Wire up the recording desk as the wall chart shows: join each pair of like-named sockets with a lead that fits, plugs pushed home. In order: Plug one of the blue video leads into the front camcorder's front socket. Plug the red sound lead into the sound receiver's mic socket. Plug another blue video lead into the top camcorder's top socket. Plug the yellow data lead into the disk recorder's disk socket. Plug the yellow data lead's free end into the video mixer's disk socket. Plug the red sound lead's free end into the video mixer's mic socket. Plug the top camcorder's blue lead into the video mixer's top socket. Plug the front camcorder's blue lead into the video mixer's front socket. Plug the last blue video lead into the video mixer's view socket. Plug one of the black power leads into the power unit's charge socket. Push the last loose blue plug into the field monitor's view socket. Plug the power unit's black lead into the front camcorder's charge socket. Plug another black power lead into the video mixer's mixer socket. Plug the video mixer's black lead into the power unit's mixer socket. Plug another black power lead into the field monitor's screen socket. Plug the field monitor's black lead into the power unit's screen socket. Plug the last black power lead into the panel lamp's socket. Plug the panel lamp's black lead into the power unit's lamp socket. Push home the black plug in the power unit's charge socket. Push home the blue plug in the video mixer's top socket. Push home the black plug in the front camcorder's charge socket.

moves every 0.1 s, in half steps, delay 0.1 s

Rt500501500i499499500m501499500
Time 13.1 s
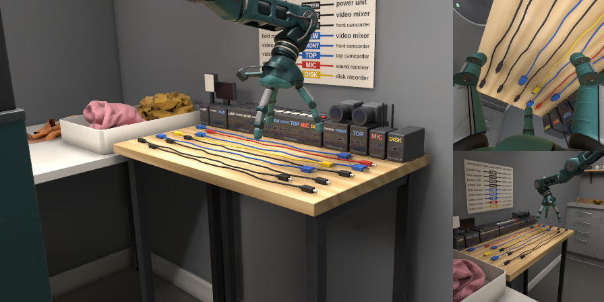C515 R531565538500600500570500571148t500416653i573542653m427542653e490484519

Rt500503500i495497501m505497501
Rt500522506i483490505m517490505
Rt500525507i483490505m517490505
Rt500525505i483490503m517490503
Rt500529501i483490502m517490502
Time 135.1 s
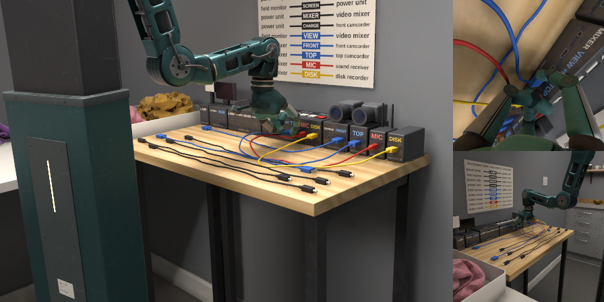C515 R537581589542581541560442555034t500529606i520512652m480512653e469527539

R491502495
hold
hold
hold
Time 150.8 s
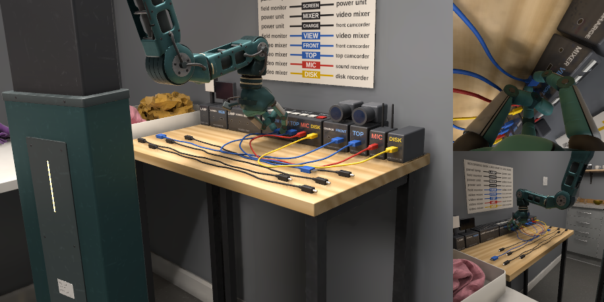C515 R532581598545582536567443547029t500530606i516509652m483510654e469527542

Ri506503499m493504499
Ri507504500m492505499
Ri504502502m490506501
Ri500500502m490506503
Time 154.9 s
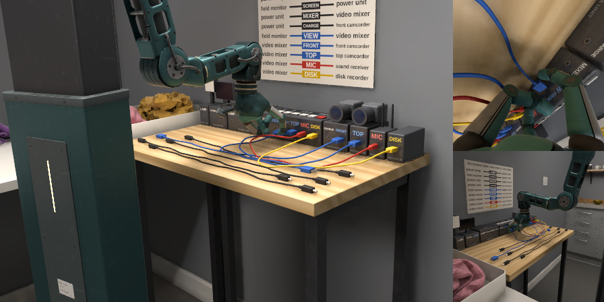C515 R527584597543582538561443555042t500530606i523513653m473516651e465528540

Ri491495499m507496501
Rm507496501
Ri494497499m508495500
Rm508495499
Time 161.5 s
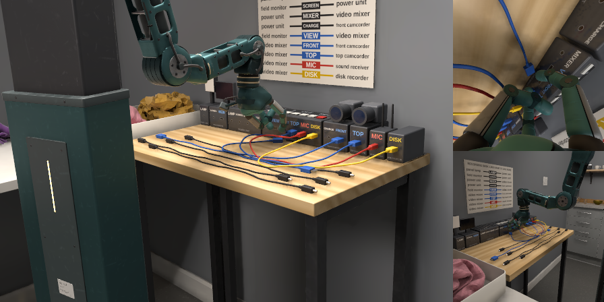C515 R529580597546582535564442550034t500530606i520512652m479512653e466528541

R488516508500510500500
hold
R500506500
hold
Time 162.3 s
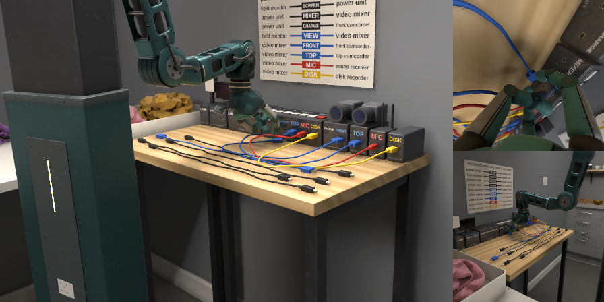C515 R526583599549581531568442544033t500530606i520512652m481511652e464528540

hold
hold
hold
hold
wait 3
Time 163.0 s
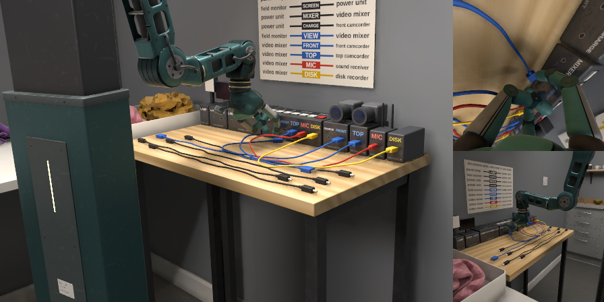C515 R526583599549581532568442544034t500530606i520512652m480512652e464528540

hold
R500514500
R500526500
R500528500
R500522500501502499500
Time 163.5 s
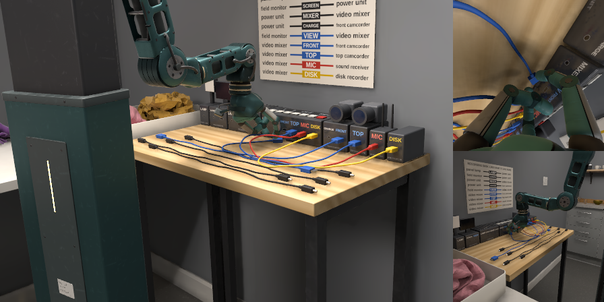C515 R526586599549581531568442544034t500529606i520512652m480512652e464528540

R493514493501510499500
R484508488500520500500
R485504487500526503500
R492504488500524503500
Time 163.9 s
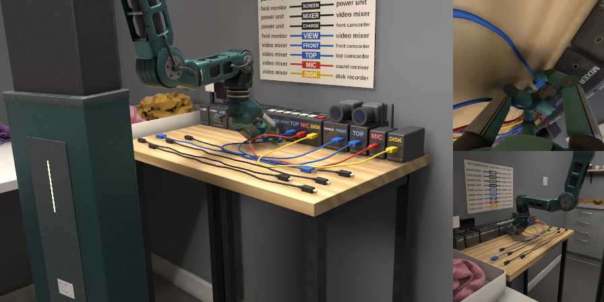C515 R525589598552580528571441539035t500530606i521512652m479512652e463528539

R497504492499516501500
R498502496m501500501
R498490496i499499500
R500476497500502500500
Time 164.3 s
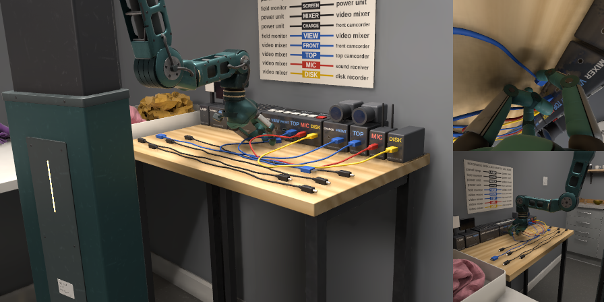C515 R524589596555581522575441530035t500530606i521512652m480512652e462528539

R506466508501518501500
R511468518500534503500
R514478526500542503500m499500499
R513494525499540501500i501500500
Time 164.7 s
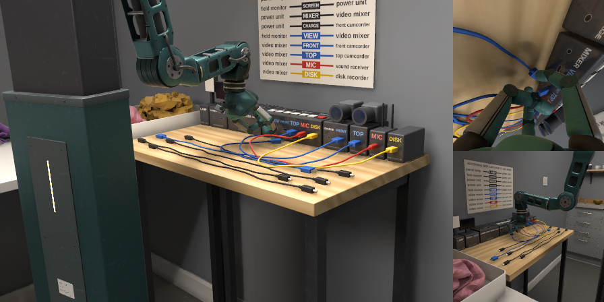C515 R525583597556581515579442520033t500529607i520511652m480511653e464528542

R508500515499524501500
hold
hold
hold
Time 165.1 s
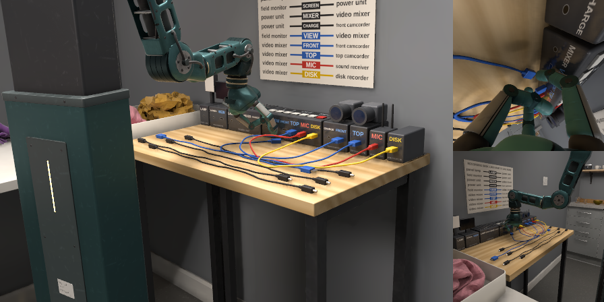C515 R527582600557582504582443506034t500530606i520512652m480512652e468526547

R503512500500502500500
R504526501500504500500
R504530501
R501524501
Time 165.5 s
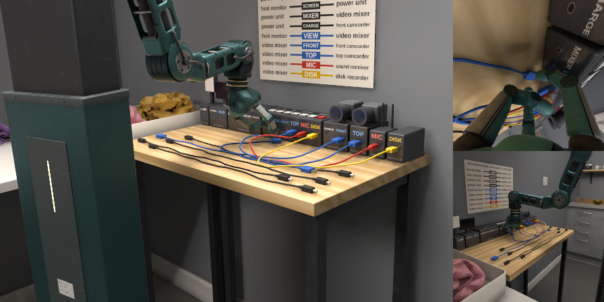C515 R527585600557582503582443504034t500529607i520512652m480512652e468526547

R500514500
R497506500
hold
R500502500
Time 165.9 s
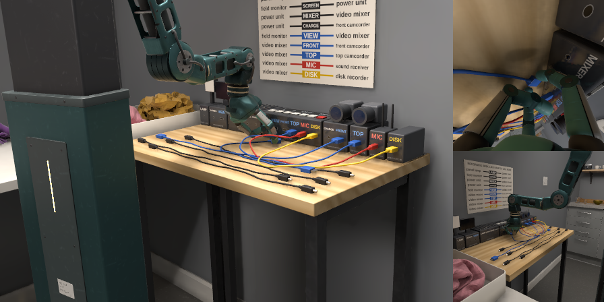C515 R528588600557582503582443504034t500530606i520512652m480512652e468526548

hold
hold
Ri495497500m505497500
hold
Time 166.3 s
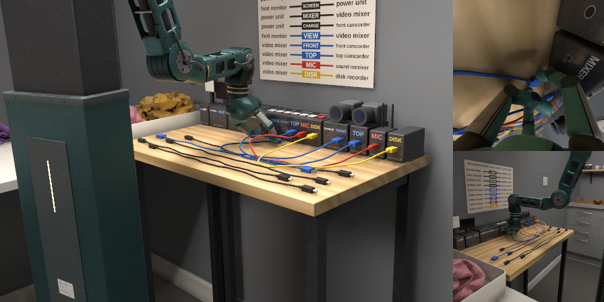C515 R528588600557582503582443504034t500530606i520512652m480512652e468526548

hold
Ri495497499m503498500
Ri493496499m505497500
Ri491495498m507496499
Ri490494497m508495498
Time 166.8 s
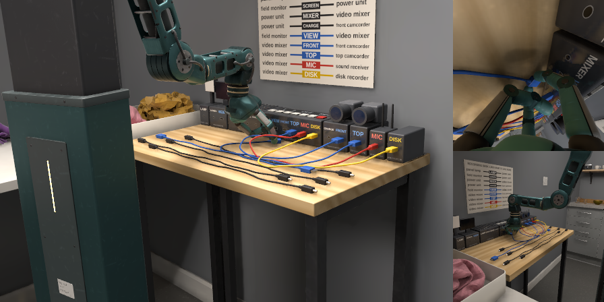C515 R528588600557582503582443504029t500529607i517510654m483510654e468526548

Ri489494495m509495496
Ri489494494m510494494
Ri491495495m509495495
hold
hold
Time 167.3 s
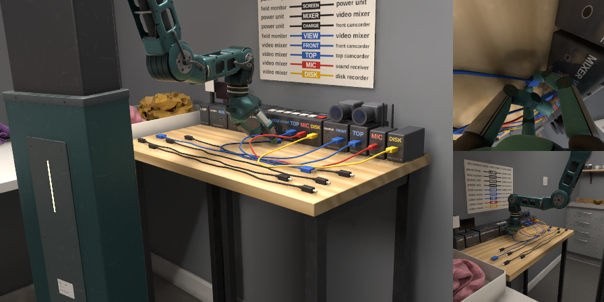C515 R528588600557582503582443504028t500530606i516509653m483510653e468526548

R499484499
R497464495500496500500
R490452484503482500500
R482454468501466501500
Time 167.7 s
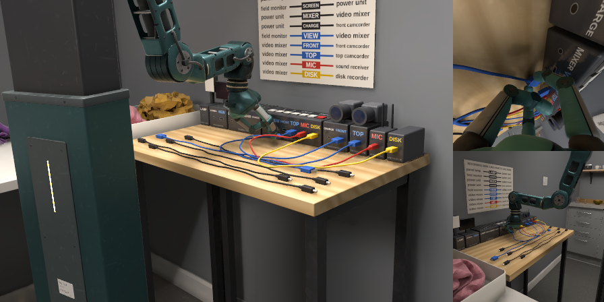C515 R527584600557582504582443505028t500529606i516509653m483510653e468526547

R473464455501454501500
R470476449500448500500
R480492459500450500500
R499506480500454500500
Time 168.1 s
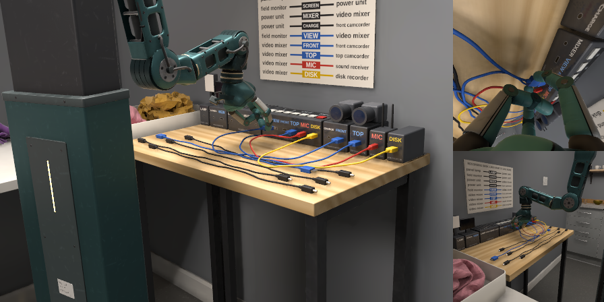C515 R522577592552582522577443529028t500530606i516509653m483510653e461529537

R519516503499460501500
R531520519499466501500
R534516525500478500500
R528512522500488500500
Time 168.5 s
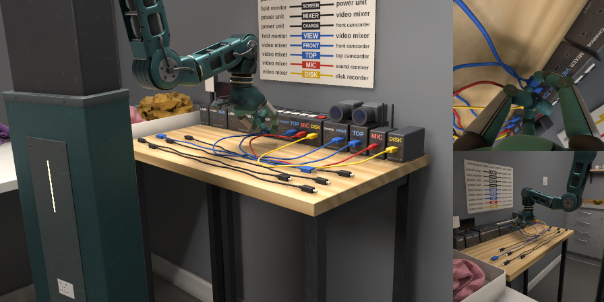C515 R524579592543583537565444551028t500530606i516509653m483510653e462529536

R519506517
R513500512
hold
hold
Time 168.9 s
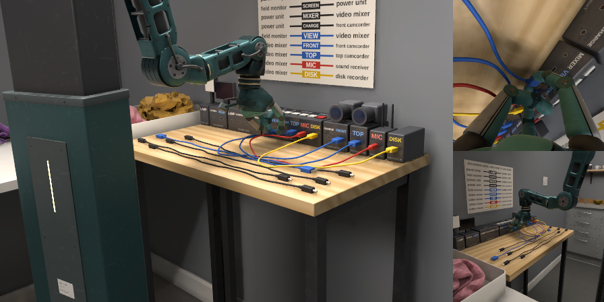C515 R529581596541583539562444554028t500529607i516509653m483510653e466528540

hold
hold
R501498501499500499500
R504498504498500496500
R506498505
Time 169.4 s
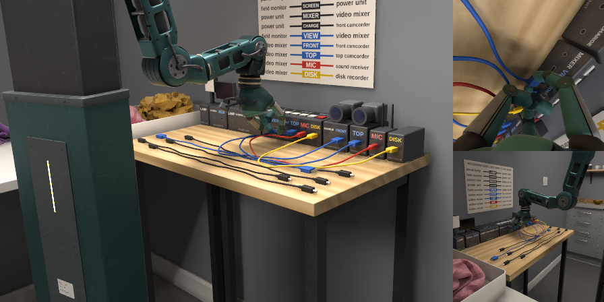C515 R529580596541583539562444555028t500530606i516509653m483510653e467528540

R506500505
hold
hold
hold
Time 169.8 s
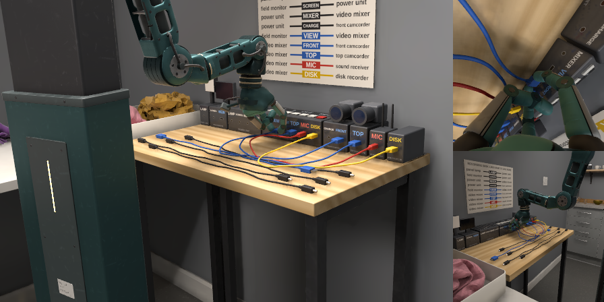C515 R530580597542582538561443555028t500529606i516509653m483510653e467527541

R501500501499498501500
R503500503500498503500
R504500504
R506500505
R506500505
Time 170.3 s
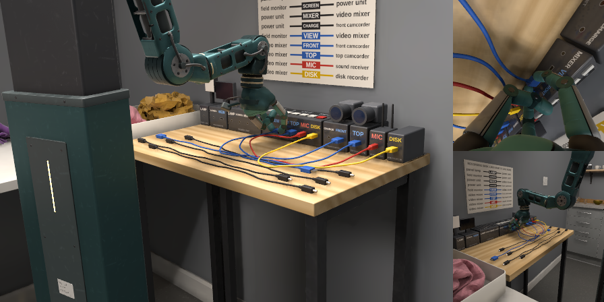C515 R531581597541583539562444555028t500529607i516509653m483510653e468527542

R506498505
hold
R504500504
hold
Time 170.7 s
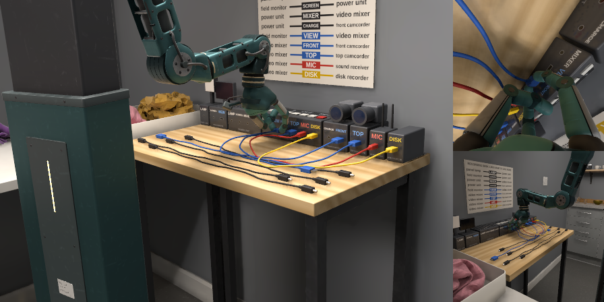C515 R532580598541583539562444555028t500530606i516509653m484509653e469527542

hold
hold
Ri497498499m503498499
R503500503i495497499m505497499
Ri492496498m508496498
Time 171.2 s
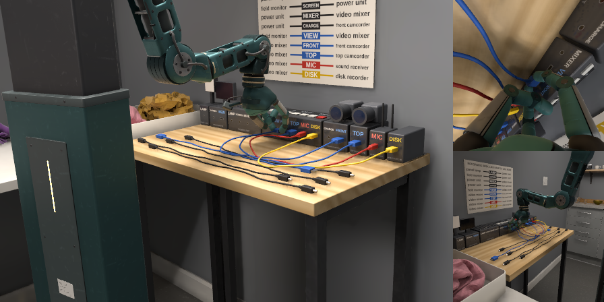C515 R532580598541583539562444555028t500529606i516509653m484510653e469527542

Ri490494496m510494497
Ri487493494m512493495
Ri485492492m514492493
hold
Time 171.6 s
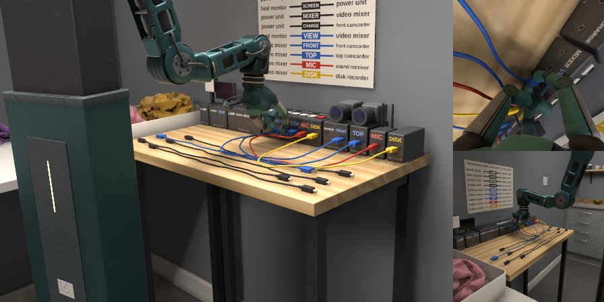C515 R532580598541583539562444555028t500530606i517510654m484509654e469527542

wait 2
R506500505
R509500508
R510500509i497498498m503499498
R510500509i495497497m504498497
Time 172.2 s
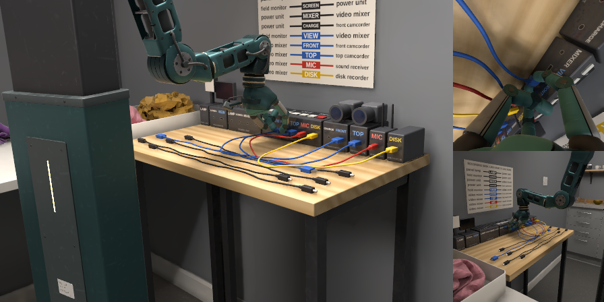C515 R532580598541583539562444555027t500530606i516509654m484509654e470527543

Ri493496496m506497496
Ri490494496m508496496
Ri487493495m510494496
Rm511494496
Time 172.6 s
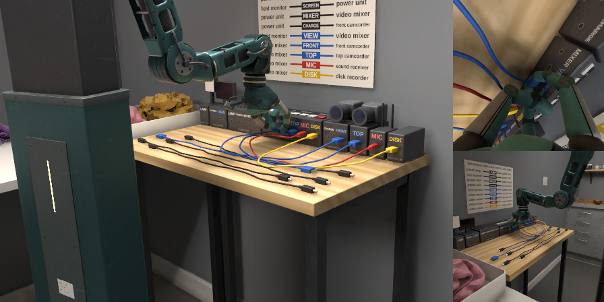C515 R533580598541583538562444555028t500529607i517510653m484509652e470526543

Ri494496496m507496497
Ri498499497m506497497
Ri502501498m504498496
Ri504502498m502499497
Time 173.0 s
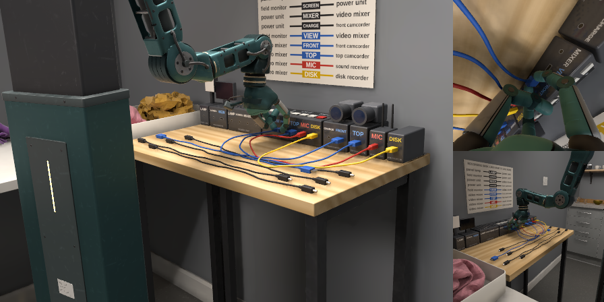C515 R533580598541583539562444555028t500530606i517510653m484509652e470526543

Ri504503499m500500498
Ri504502500m497502500
R500500503500500500500i501501502m495503503
Ri499499502m495503504
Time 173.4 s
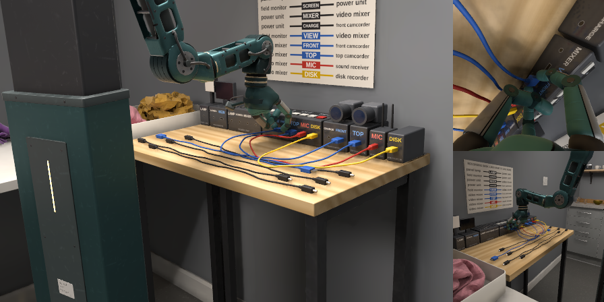C515 R534580599541583539562444555032t500530606i522513651m484509650e471526544

Ri497498501m497502503
R500500500m500500501
Rm502499501
Rm503498500
